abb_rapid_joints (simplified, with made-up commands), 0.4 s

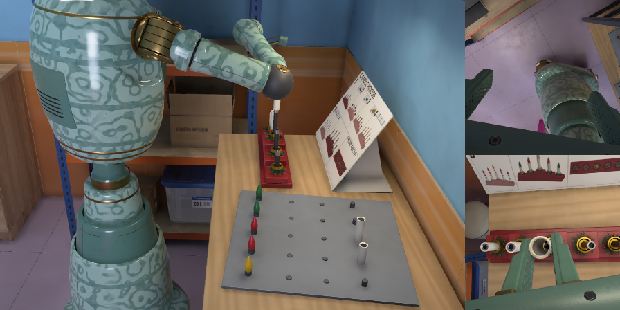R joints 63 48 -60 119 95 -138 -35, 487 -280 273, 40 -30 -87, -61 -80 0, 21. L joints 83 59 -91 119 110 -100 91, 398 262 211, 0 0 -100, 0 -100 0, 110. Torso joints 378. Base. Camera -768 -1257 849, 65 60 -47, 69 -72 1
T_ROB_R: MoveAbsJ [63.2,47.8,-59.9,119.1,95.3,-138.0,-35.5], v10, fine, tool0;
T_ROB_R: g_MoveTo 20.9;
T_ROB_L: MoveAbsJ [83.2,59.4,-90.9,119.0,110.1,-100.2,91.2], v10, fine, tool0;
T_ROB_L: g_MoveTo 110.0;
Set_torso [378.1];
Set_base [0.0,0.0,0.0];

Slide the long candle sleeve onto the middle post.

T_ROB_R: MoveAbsJ [62.1,47.9,-59.6,119.2,93.7,-136.8,-36.7], v20, fine, tool0;
T_ROB_R: g_MoveTo 15.0;
